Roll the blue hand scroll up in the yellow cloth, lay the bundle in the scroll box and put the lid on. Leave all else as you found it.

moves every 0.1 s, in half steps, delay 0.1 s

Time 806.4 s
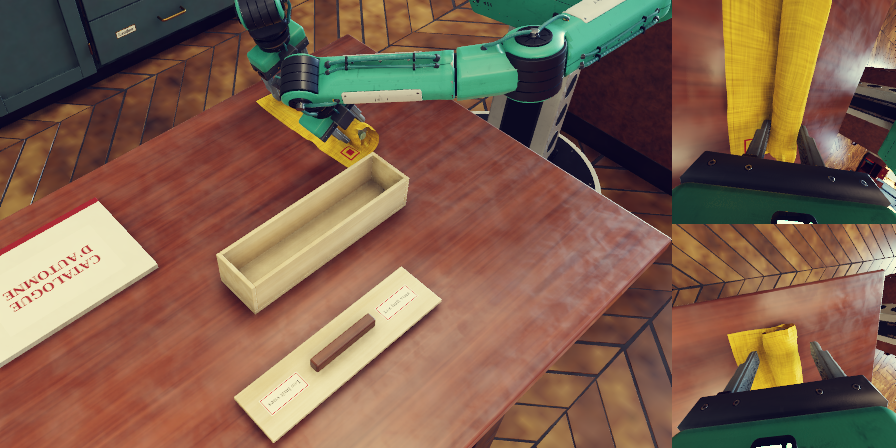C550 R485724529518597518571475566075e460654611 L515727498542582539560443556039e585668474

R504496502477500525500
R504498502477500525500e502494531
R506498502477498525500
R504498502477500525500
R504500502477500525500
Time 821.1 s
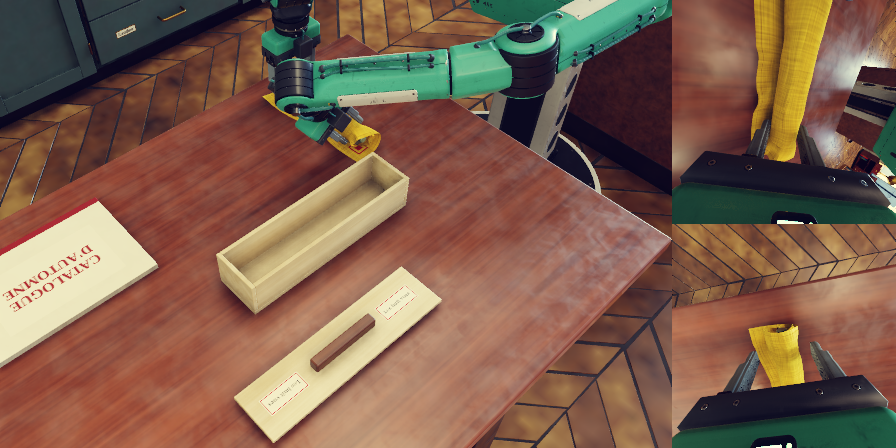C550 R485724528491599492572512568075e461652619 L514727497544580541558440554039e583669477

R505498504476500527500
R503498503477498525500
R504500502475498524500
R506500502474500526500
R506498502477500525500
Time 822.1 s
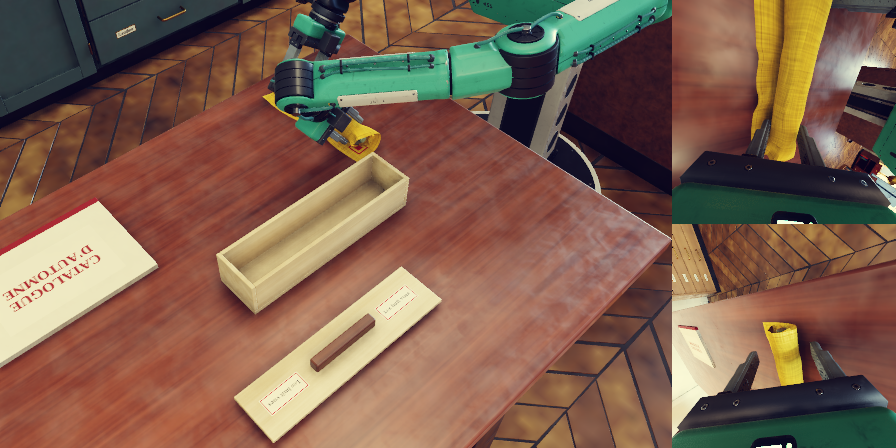C550 R486725529457580459558560555072e462659629 L514727497544580541558440554039e583669477

R495506496e499496493
R498506495500500500497e499500493
R499508497
R497508497499500502497
R494512493
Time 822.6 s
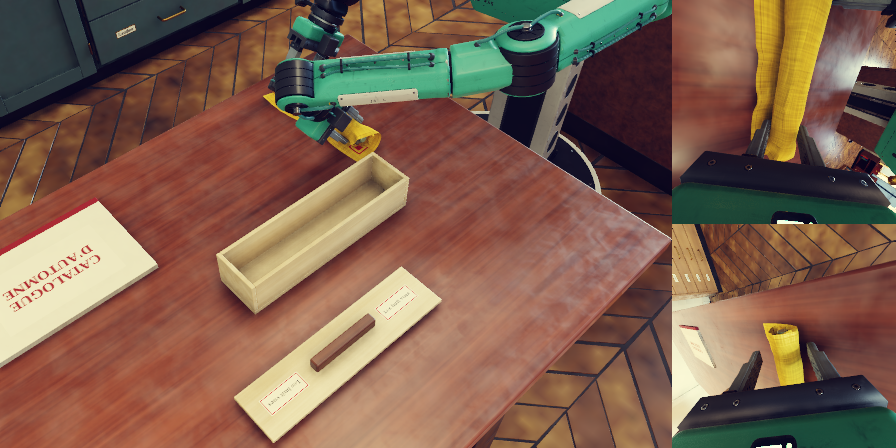C550 R485725529457580459558560556063e462658628 L514727497544580541558440555039e582669477

R494512493497500501497
hold
R494510493499502502497
hold
R494508493497500503497
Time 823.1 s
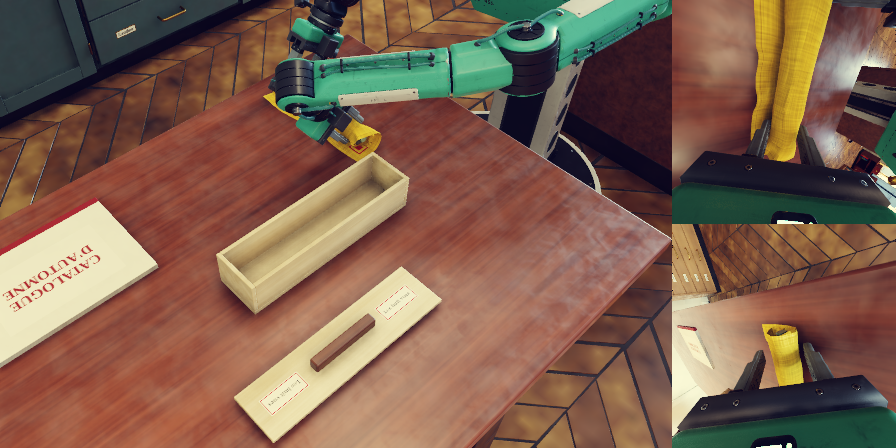C550 R485726529457581460559558556056e462658627 L514727497544580541558440554039e582669477

hold
R496506494497500503497
hold
R498506495497502503497
hold
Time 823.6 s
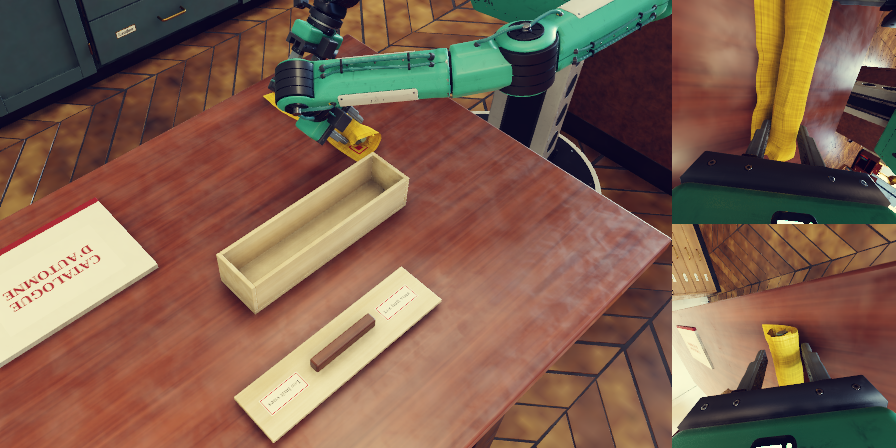C550 R484727528457581460558559556047e462659627 L514727497544580541558440554039e582669477

R498504495497500501497
hold
R499502497497500501497
hold
R501500498499500502497
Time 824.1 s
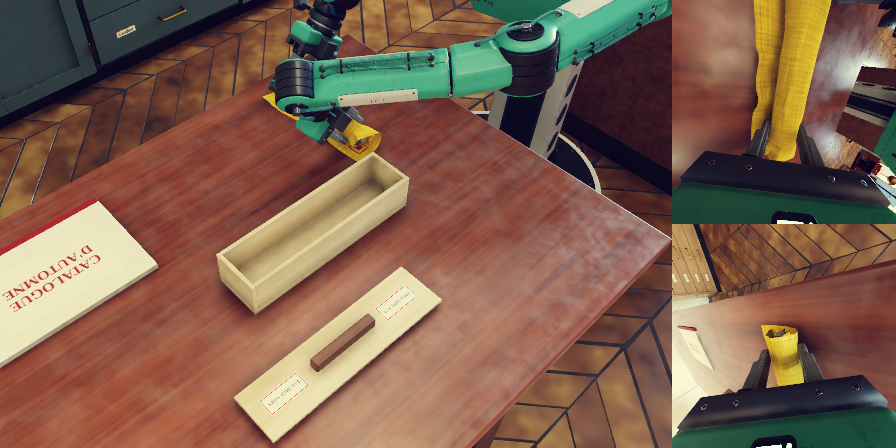C550 R484727528457580459558559555041e462659627 L514727497544580541558440555039e582669477

hold
R501500498499500502497
hold
R501500498500500500497
hold
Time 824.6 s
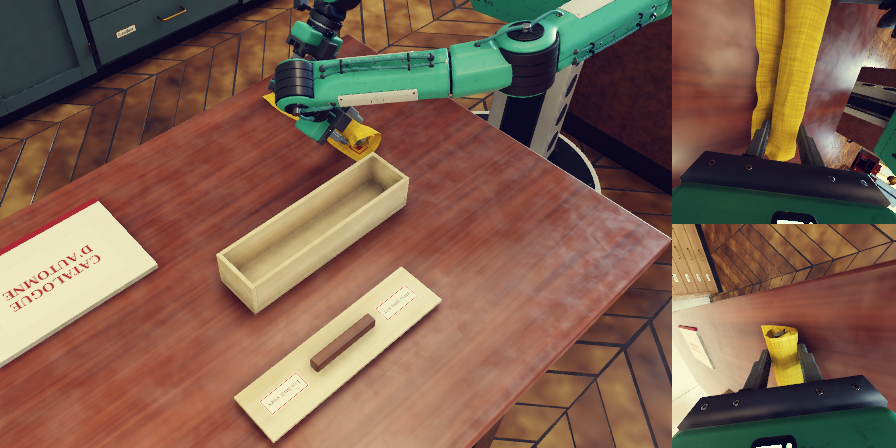C550 R484727528456580459558560556039e462659627 L514727497544580541558440555039e582669477

hold
hold
L503498499499500502514
L501496498499500502509
L499492497500500500517
L499494497
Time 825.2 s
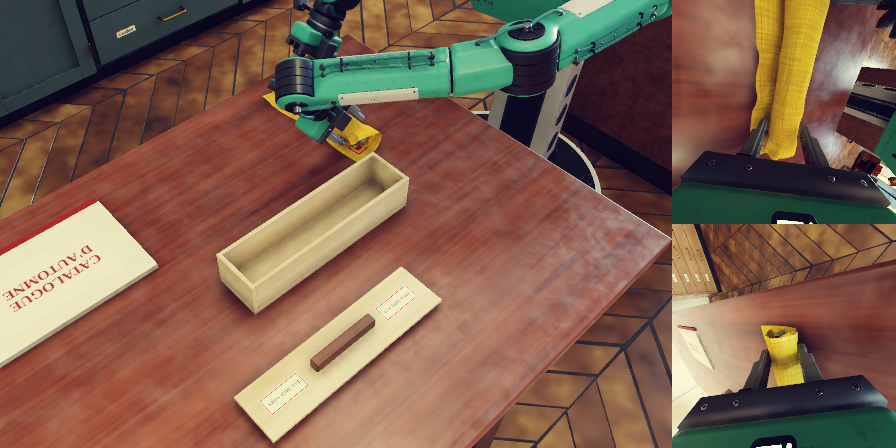C550 R484727528457580459558559556039e462659627 L514726497544580541558440555054e582668477

L499490497499500502523
L498488495498500506500
L496492494494500508500
L499492497488500514500
L504494502482500518500
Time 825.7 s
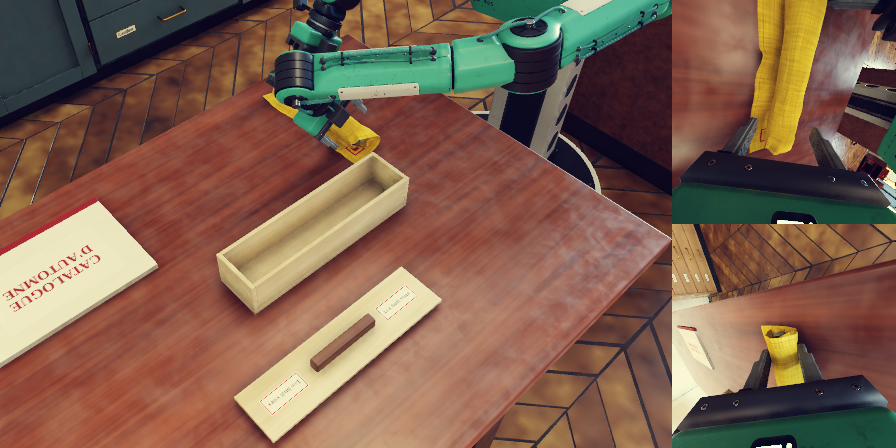C550 R484727528457580459558559556039e462659627 L513723496537586535563449559077e584665474

L506496500477500523500
L504498502477500525500e533460466
L506500502476500527500
L506498502476500527500
L504498502476500527500
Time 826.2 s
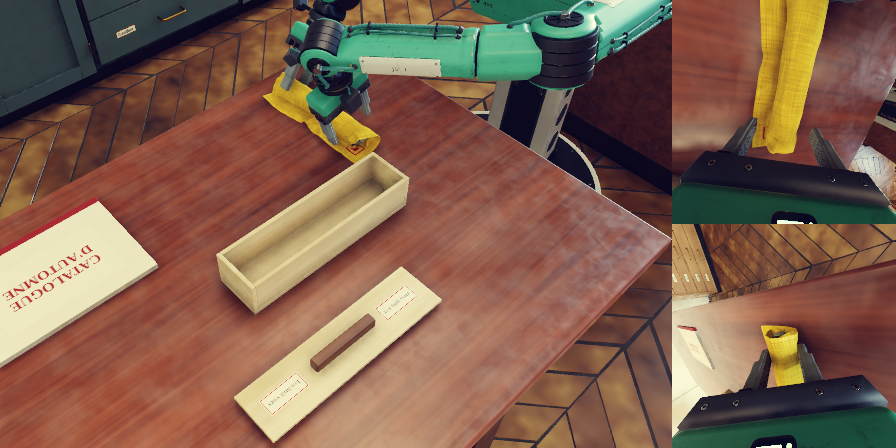C550 R484727528457580459558559556039e462659627 L514724496516597515571478567077e594655464

L504498502476500527500
L504498502476500527500
L504498502476500527500e516462493
L505500504476500527500
L506498502477500525500
